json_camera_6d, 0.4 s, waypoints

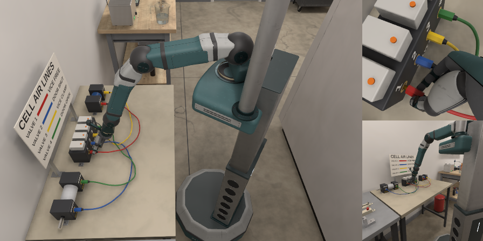R -432 153 1260, -46 88 9, -8 -14 99, 3, tips 15 35 124, 16 61 125, 7 45 63. Base. Camera 1107, 1 -66 -75
{"arm": {"position": [-0.432, 0.153, 1.260], "rotation": [-0.883, -0.449, -0.136, -0.081, -0.139, 0.987], "gripper": 0.003, "thumb": [0.015, 0.035, 0.124], "index": [0.016, 0.061, 0.125], "middle": [0.007, 0.045, 0.063]}, "base": [0.000, 0.000, 0.000]}

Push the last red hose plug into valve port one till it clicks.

{"arm": {"position": [-0.436, 0.154, 1.258], "rotation": [-0.871, -0.470, -0.141, -0.088, -0.132, 0.987], "gripper": 0.000, "thumb": [0.018, 0.058, 0.115], "index": [0.020, 0.036, 0.115], "middle": [0.006, 0.045, 0.063]}, "base": [0.000, 0.000, 0.001]}
